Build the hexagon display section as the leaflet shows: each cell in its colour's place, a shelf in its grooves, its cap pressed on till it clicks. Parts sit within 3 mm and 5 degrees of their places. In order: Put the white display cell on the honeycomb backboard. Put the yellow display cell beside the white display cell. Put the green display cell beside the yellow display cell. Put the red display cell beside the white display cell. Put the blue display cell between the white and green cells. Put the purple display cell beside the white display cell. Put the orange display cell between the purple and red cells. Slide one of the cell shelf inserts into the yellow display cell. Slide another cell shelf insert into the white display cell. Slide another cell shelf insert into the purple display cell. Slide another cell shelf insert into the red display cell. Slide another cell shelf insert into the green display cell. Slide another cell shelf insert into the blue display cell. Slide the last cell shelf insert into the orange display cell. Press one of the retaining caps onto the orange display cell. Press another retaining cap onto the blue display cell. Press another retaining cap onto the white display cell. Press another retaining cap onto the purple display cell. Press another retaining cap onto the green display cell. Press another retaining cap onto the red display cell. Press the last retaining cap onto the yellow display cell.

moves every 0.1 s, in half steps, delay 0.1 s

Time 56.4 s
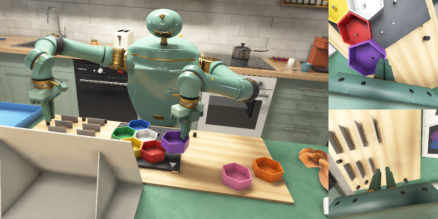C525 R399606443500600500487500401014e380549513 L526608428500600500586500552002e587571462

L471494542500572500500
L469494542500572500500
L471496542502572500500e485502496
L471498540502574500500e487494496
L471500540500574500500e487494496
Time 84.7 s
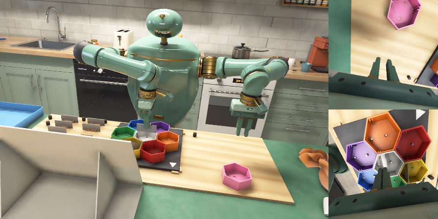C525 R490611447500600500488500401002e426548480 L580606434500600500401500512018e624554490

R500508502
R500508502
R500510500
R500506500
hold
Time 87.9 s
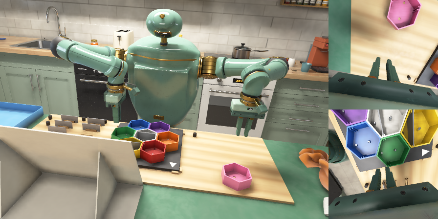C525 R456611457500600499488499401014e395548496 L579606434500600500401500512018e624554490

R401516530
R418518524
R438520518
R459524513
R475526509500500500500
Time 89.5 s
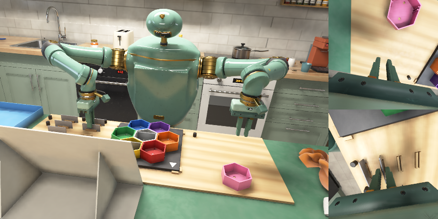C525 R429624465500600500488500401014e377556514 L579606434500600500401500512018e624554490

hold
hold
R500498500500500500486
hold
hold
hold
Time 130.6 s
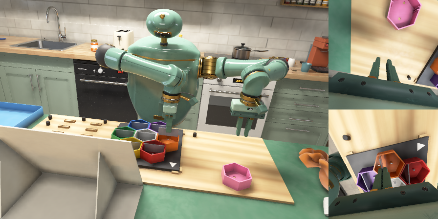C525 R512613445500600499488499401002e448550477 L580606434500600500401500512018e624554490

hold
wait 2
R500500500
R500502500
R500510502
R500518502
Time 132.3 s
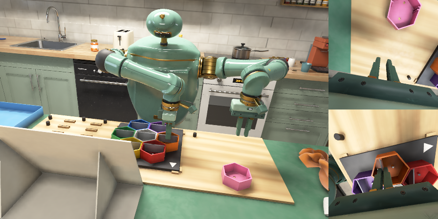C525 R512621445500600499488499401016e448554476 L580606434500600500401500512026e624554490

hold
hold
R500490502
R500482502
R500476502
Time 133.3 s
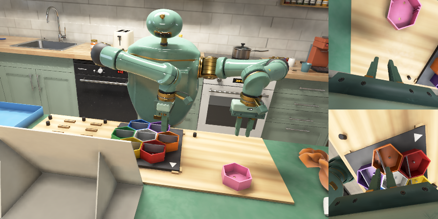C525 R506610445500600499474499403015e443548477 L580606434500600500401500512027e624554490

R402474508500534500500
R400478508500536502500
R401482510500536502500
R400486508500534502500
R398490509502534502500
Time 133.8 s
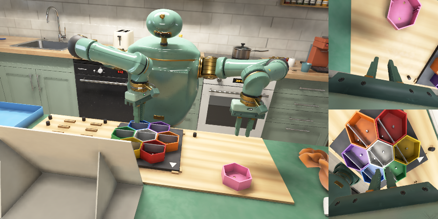C525 R482605447500600499447499415015e420544483 L580606434500600500401500512027e624554490

R398492509502534500500 L498496502
R398492509500534500500 L487488512
R399492511500534502500 L475480523
R399494511502534502500 L458482537
R398496509502536502500 L444490549
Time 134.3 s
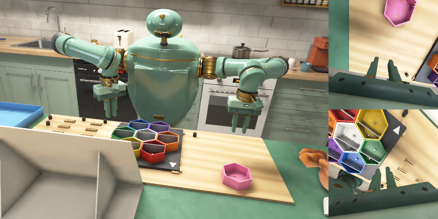C525 R455602450500600499423500437015e398543495 L577604436500600500401500512027e624553491

R398498509500536502500 L431500561
R396500509500534502500 L424510568
R396500509500534502500 L420520568
R398502509500534502500 L422530566
R402504506500534502500 L427542563
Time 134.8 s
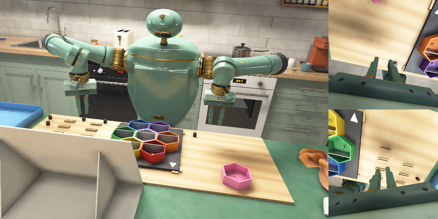C525 R424602452500600499405500468015e383546510 L556606455501600500401501512027e621549488

R406506508500534502500 L436550556
R420508508500534502500 L453552542
R438508504500536502500 L469550528
R456512503500534502500 L484544516
R470514504500530500500 L493534507
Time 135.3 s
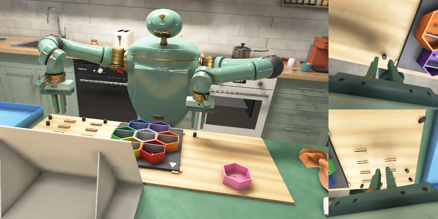C525 R403604454500600500400500501015e375550520 L543619466501600500401501512027e613551480

R484508502500518500500 L496518502
L498506502
hold
hold
L500508500
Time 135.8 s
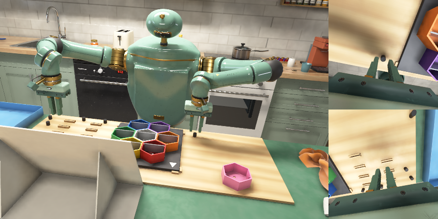C525 R400606454500600500401500512015e374552522 L543623467500600501401500512027e612553478

L502520500500502500500
L502522502
L500516502
L500512502
L500510500
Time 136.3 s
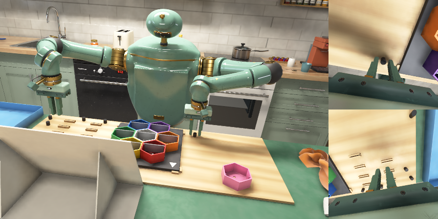C525 R400606454499600500401499512015e374552522 L543627467500600501401500513027e612556477

hold
hold
hold
L500498502500500502473
hold
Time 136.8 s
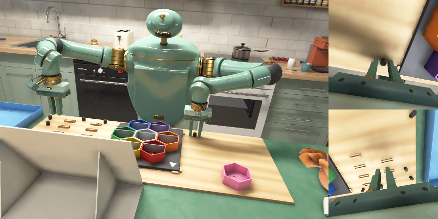C525 R400606454499600500401499512015e374552522 L543628467500600501401500513022e612557477

L500500502500500500500
hold
hold
hold
L500492500
L500484500
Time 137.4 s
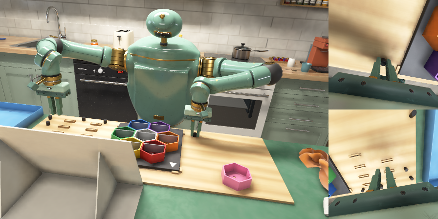C525 R400606454499600500401499512015e374552522 L543628467500600501401500513015e612557477

L498472498
L491462495
L480454482
L466452470
L450456458
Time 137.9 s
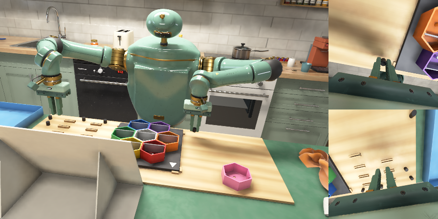C525 R400606454499600500401499512015e374552522 L540620465500600501401499513015e610552477

L439462447
L432472442
L432482440
L432494440
L434502442498500500500
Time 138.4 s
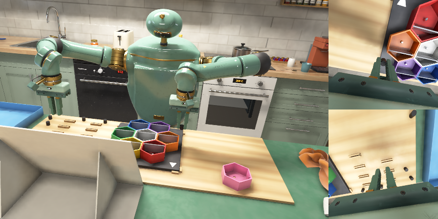C525 R400606454499600500401499512015e374552522 L524611450500600502401500513015e593546469

L448514454
L464524468
L484532484
L498532496
L500528502
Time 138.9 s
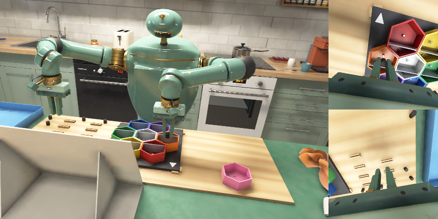C525 R400606454499600500401499512015e374552522 L512616439501600501401500513015e578550463

L500520502
L500510500
hold
L502500502
hold
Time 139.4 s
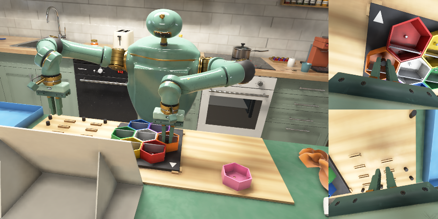C525 R400606454499600500401499512015e374552522 L512621439500600501401500513015e578553462

hold
L500504502
L500510502
L502514502
L502516502
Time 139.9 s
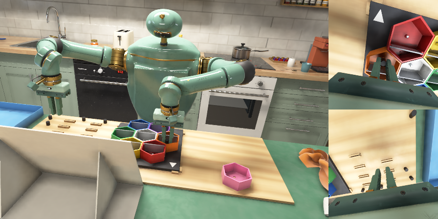C525 R400606454499600500401500512015e374552522 L512622439500600501401500513015e579554462

L500514500
L500512500
L500512502
L500514502
L500514502
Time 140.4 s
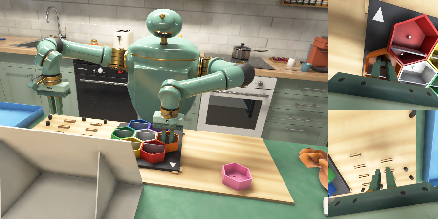C525 R400606455499600500401500512015e374552522 L512625439500600500401500513015e579555462

hold
hold
L500506502
L500498502
L500496502
hold
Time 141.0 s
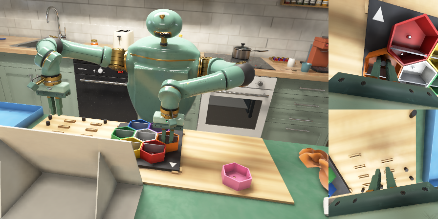C525 R400606454499600500401499512015e374552522 L512625439500600501401500513015e579555462

hold
hold
R500500502500500500512 L500496502500500500515
L500496502500500500507
hold
hold
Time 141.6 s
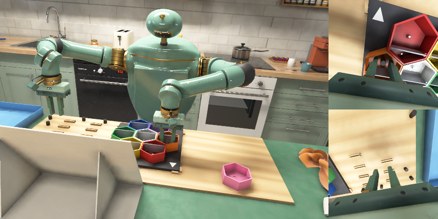C525 R400606454499600500401499512027e374552522 L512624439500600501401500513022e579555462

L500498500
L500488500
L500474502
L500462502
L504456501
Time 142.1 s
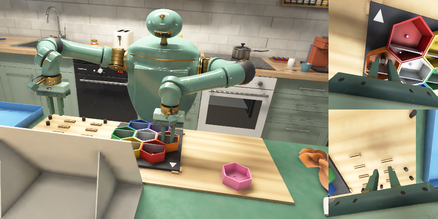C525 R400606454499600500401499512027e374552522 L512621439500600501401500513022e579553462

L516450500
L534448498
L562452492
R502496504 L586460491
R508486515 L597468490
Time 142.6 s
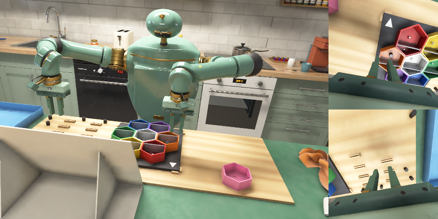C525 R400606454500600500401500512027e374552522 L522608438500600501401500513022e586547466

R512478531 L601476489
R521484552 L601482489
R529496569 L603488489
R534512580 L603492489
R537526590 L605496489
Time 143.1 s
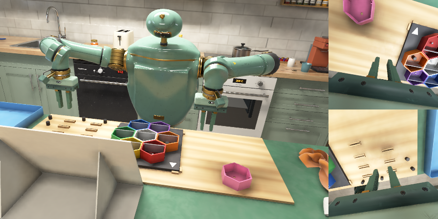C525 R406603467499600499401499512027e371553529 L549602435499600501401499513022e606547476

R535542586 L601500489
R531556575 L597504490
R523558552 L581508490
R514552531e496516513 L562512492
R506544517e495508509 L544514495
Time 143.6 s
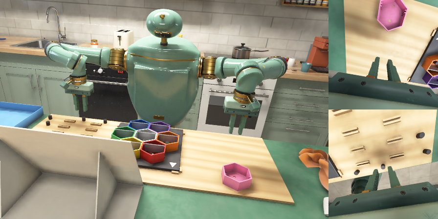C525 R414616485499600499401499512027e367561540 L574603432499600501401499513022e620552486

R503534508 L530516498
R500520504 L516512500
R500506502
hold
hold
hold
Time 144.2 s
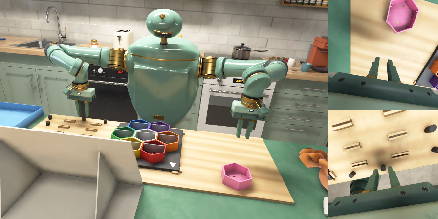C525 R414623487500600500401500512027e367563541 L579606431500600501401500513022e623555488

R500510500
R500520500
R500520500
R500516500
R500512500
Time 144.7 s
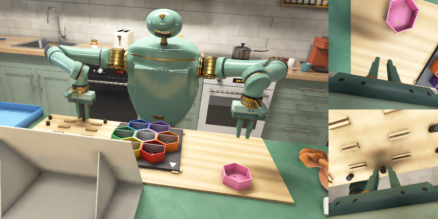C525 R414626487500600500401500512027e367564540 L579606431500600501401500513022e623555488

R500508500
R500504502
hold
hold
R500500500
R500500500500500500473
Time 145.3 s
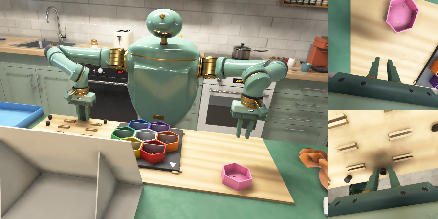C525 R414628487500600500401500512027e367564540 L579606431500600501401500513022e623555488

hold
hold
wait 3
R500492500
R500482500
R506472499
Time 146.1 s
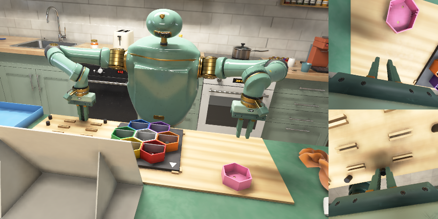C525 R414628487500600500401500512015e367564540 L579606431500600501401500513022e623555488

R518462496
R537458487
R558458479
R575464471e534458419
R589468467e543456408
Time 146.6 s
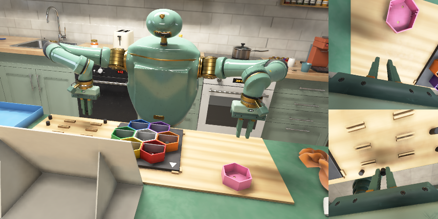C525 R422618484499600500401499512015e369559532 L579606431500600501401500513022e623555488

R595474466e553460407
R596480464
R596486464
R598490464
R598494462
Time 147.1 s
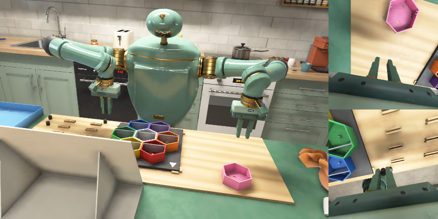C525 R447611474499600500401499512015e384549507 L579606431500600501401500513022e623555488

R598498464
R596502464
R592506464
R575516470
R554524479
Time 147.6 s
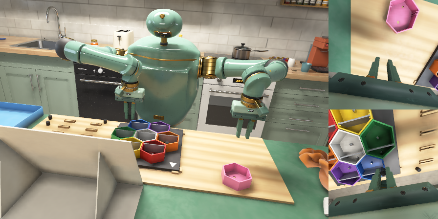C525 R474611463499600500401499512015e407548487 L579606431500600501401500513022e623555488

R527528489
R507530495
R500528500
R498520500
R498510502
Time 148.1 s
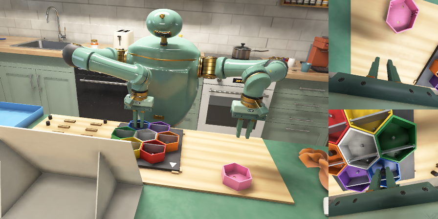C525 R481619460499600500401499512015e414552483 L579606431500600501401500513022e623555488

hold
hold
hold
R500504498
R500510496
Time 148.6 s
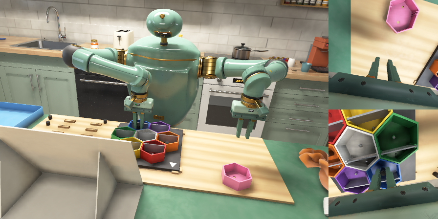C525 R481620460499600500401499512015e413553483 L579606431500600501401500513022e623555488

R500514498
R500516502
R500516502500500500500
R500520500
R500512500
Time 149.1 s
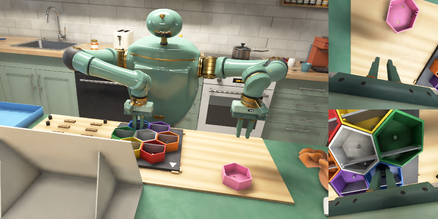C525 R481624460499600500401499512015e414555482 L579606431500600501401500513022e623555488

R500512500
hold
hold
R500504500
R500498502
R500496502
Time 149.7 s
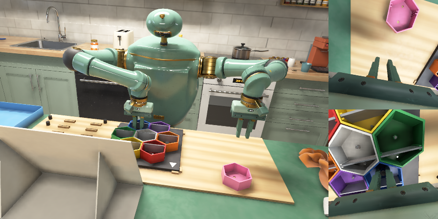C525 R481624460499600500401499512015e414556482 L579606431500600501401500513022e623555488

hold
hold
R500496502500500500514
R500496502500500500512
hold
hold
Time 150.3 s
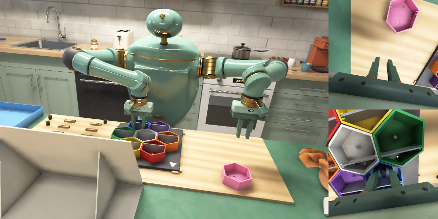C525 R481624460499600500401499512027e414555482 L579606431500600501401500513022e623555488

R500494500
R500482500
R500468502
R500458502
R489456507
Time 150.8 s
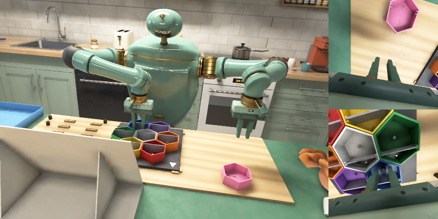C525 R481620460499600500401499512027e413553483 L579606431500600501401500513022e623555488

R468462518
R443472531
R421484546
R410496554
R408504554
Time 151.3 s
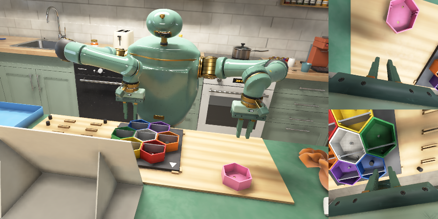C525 R469612467500600499401500512027e402548490 L579606431500600501401500513022e623555488

R408512552e422506572
R412520551
R425526546
R442530535
R461532523
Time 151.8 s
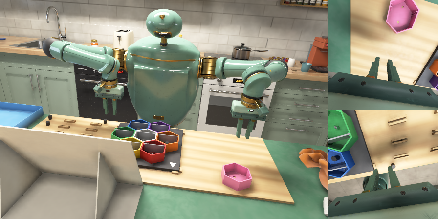C525 R448615479500600499401500512027e381552510 L579606431500600501401500513022e623555488

R477532513
R489524507
R497512504
hold
hold
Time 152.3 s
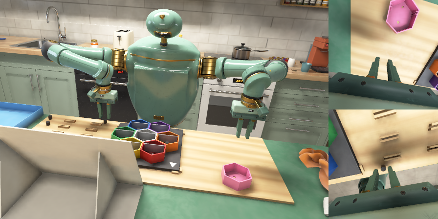C525 R440623484500600500401500512027e376556516 L579606431500600501401500513022e623555488

hold
R498510500
R498520500
R500520500
R500516500
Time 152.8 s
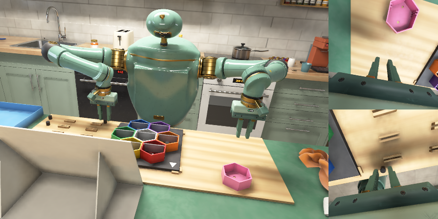C525 R440626484499600500401499512027e376558515 L579606431500600501401500513022e623555488

R500512502
R500508502
R500504500
hold
hold
